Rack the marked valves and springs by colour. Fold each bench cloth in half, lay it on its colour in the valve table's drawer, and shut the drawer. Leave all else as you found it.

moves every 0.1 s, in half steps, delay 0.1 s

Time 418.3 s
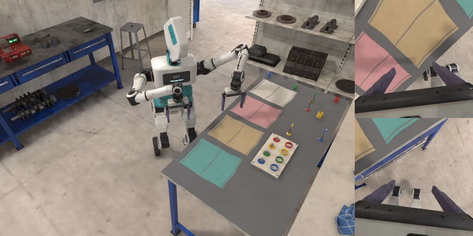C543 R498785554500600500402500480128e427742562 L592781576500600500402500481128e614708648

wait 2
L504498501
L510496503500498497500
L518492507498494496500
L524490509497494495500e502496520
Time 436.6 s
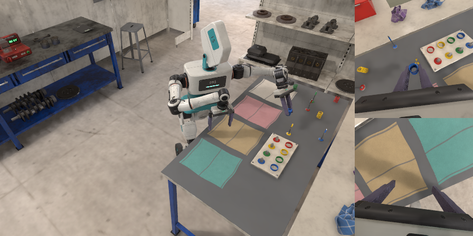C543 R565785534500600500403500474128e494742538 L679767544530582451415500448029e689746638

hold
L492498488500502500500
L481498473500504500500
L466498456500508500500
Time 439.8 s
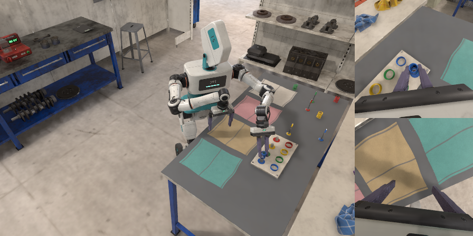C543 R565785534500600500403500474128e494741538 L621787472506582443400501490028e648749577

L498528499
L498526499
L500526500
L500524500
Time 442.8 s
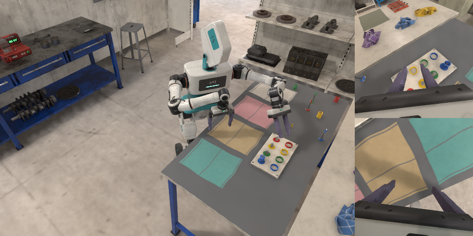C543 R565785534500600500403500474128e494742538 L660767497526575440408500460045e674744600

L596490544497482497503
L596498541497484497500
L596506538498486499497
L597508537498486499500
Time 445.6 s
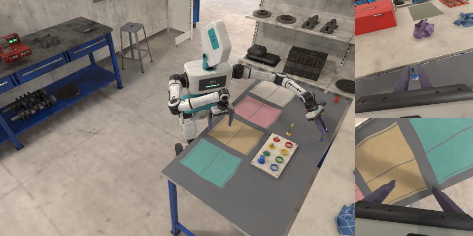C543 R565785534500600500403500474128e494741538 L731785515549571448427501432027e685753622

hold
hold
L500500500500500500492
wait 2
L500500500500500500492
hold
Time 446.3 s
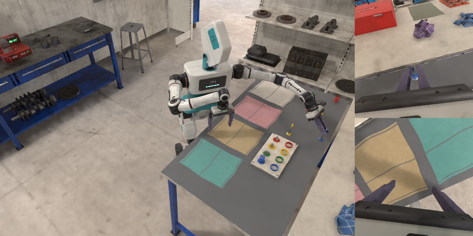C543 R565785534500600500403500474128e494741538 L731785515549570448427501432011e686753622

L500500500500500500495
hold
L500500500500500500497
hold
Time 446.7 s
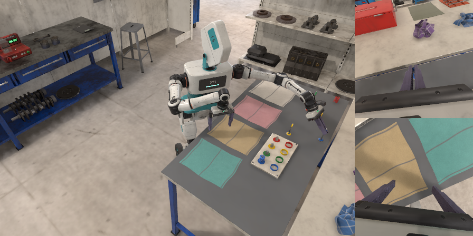C543 R565785534500600500403500474128e494741538 L731785515549571448427501432006e686753622

hold
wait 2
L500484500
L500468500
L500454500
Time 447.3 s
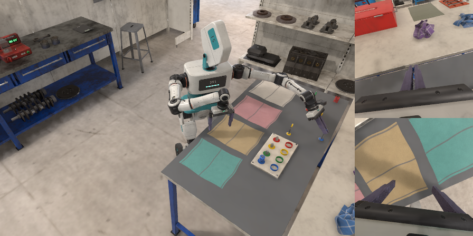C543 R565785534500600500403500474128e494741538 L731782515548571448427501432006e685752622

L495446496e499476489
L476448485500504500500e494476482
L451456472500510500500e492482475
L431474458500514500500e489492475
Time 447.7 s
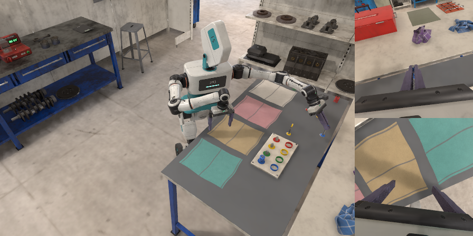C543 R565785534500600500403500474128e494742538 L726771511546571447424501435006e684747618

L417490449500516500500e487498471
L413498446500516500500e486496467
L410498446500518500500
L410498446500518500500
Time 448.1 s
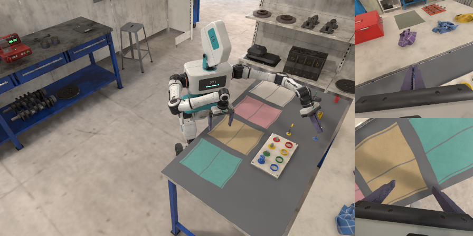C543 R565785534500600500403500474128e494741538 L710769501541571442418501443006e682747613

L408498445499518502500
L410498443499518502500
L413498446500518500500
L413500448500518500500
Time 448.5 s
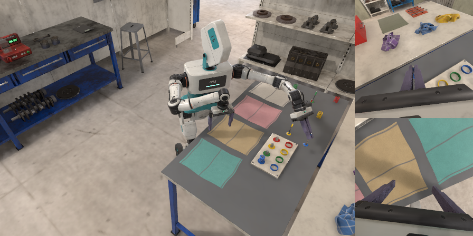C543 R565785534500600500403500474128e494741538 L690769489532571437411500455006e677747604

L412500450500518500500e468494460
L409498450500516500500e463488457
L406494448500516500500
L407494446497518500500
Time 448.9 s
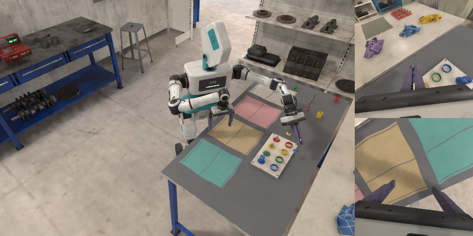C543 R565785534500600500403500474128e494741538 L667769476522571433405501469006e667745591

L409500447497518500500
L412500450500518500500
L412500453500516500500
L428508461500512500500
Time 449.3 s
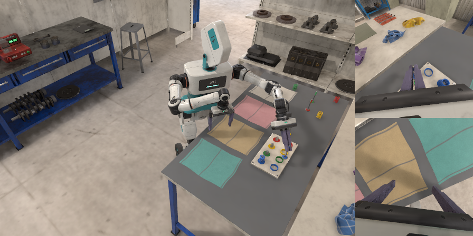C543 R565785534500600500403500474128e494742538 L647769465513571431402500482006e655744581

L449518468498506499500
L467524477
L477526486499502502500e486504488
L483524489
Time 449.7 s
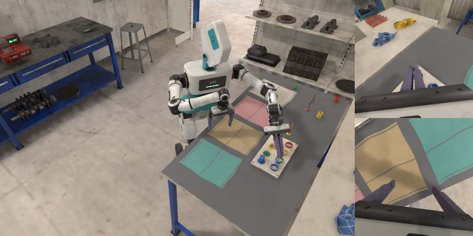C543 R565785534500600500403500474128e494742538 L638774460511571430401500485006e648745577

L486520491
L493514496
L498504499
hold
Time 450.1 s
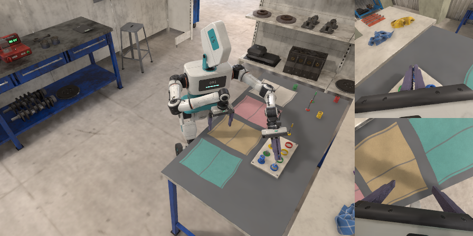C543 R565785534500600500403500474128e494742538 L636777458511571430401500485006e647747577

hold
L500506500
L500514500
L501516498
L501516498
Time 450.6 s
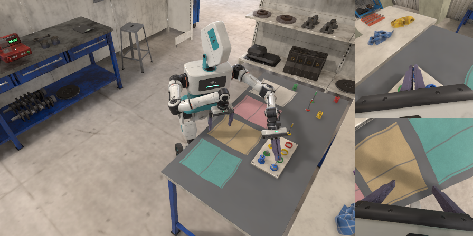C543 R565785534500600500403500474128e494742538 L636778458511571430401500485006e647747577

L500514500501500498500
L500514500
hold
hold
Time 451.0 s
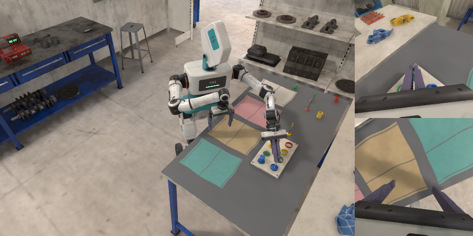C543 R565785534500600500403500474128e494742538 L636782458511571430401501485006e647749577

L500502500
hold
hold
L500504500
hold
hold
L500504500500500500528
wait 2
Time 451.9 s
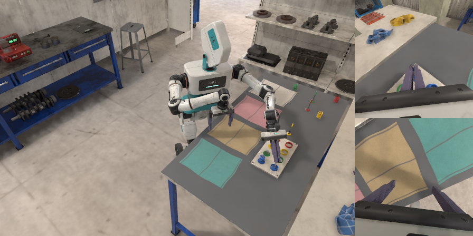C543 R565785534500600500403500474128e494742538 L636782458511570430401501485006e647749577

hold
hold
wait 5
L500498500
hold
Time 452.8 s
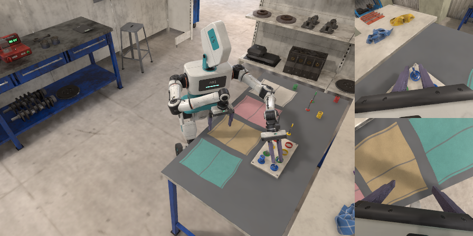C543 R565785534500600500403500474128e494742538 L636782458511571430401501485034e647749577

L500498500
hold
hold
L501486506
L498472512
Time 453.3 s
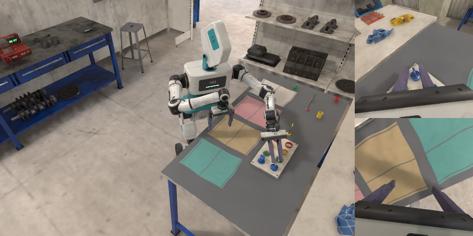C543 R565785534500600500403500474128e494742538 L636782458511571430401501485034e648749577

L497458516
L499452520
L506450531500496500500
L514454543502494501500
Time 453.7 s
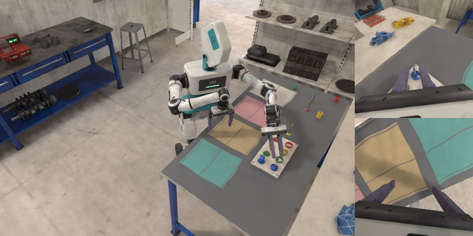C543 R565785534500600500403500474128e494742538 L636772462511571430401501485034e651745579

L533470561502490501500e553486536
L549486575500484500500
L556492583500482500500
L556494586502482501500
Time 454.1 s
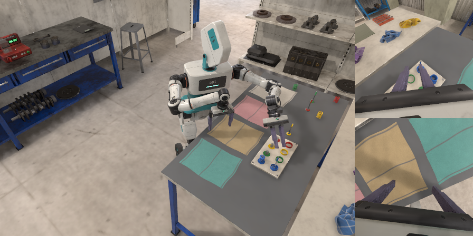C543 R565785534500600500403500474128e494742538 L644766477518570431403501475034e664744589

L559496585502482501500
L561496587503484500500
L559496585503484500500
L557496584502482501500e539496559
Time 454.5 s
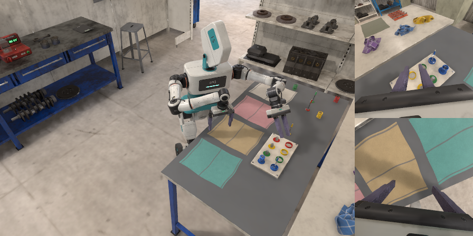C543 R565785534500600500403500474128e494742538 L656764493526570434407500464034e673745599

L557496584502482501500e537496562
L557496584502482501500e533496564
L559500583503482500500
L560500584503482500500
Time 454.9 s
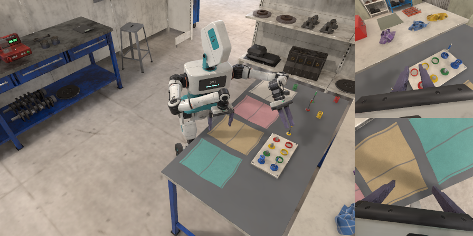C543 R565785534500600500403500474128e494742538 L670763514535570438413500451034e684745617

L560498584502480501500
L560500584502480501504
L560500584500482500500
L560498584501482498500
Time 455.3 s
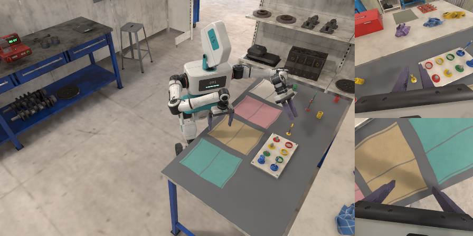C543 R565785534500600500403500474128e494742538 L683763533543570444421500439034e688746633

L562500582503480500497
L562502582502480501500
L563504581502480501500
L564502579500480500500
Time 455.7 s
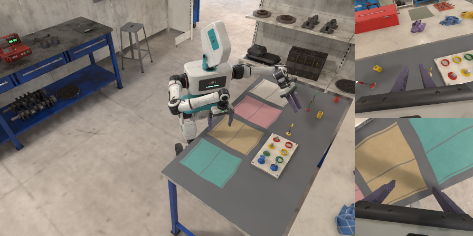C543 R565785534500600500403500474128e494742538 L695763549550571450429500429038e689747646

L564504579500480500503
L563506581502480501500
L563504581503480500500
L566504581501480498503
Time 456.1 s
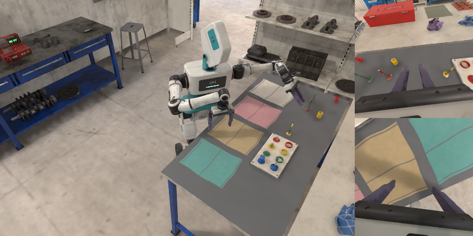C543 R565785534500600500403500474128e494742538 L711764569557571459442500418039e687747666

L564504579500480500500
L564504579500480500500
L564504579500480500500e481506551
L564504582500480500500
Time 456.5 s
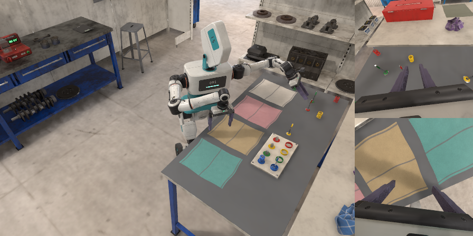C543 R565785534500600500403500474128e494742538 L723764585563571467453500412038e683747676

L565502585500480500500
L565502585501480498500
L562504582501480498505
L558508577500480500500
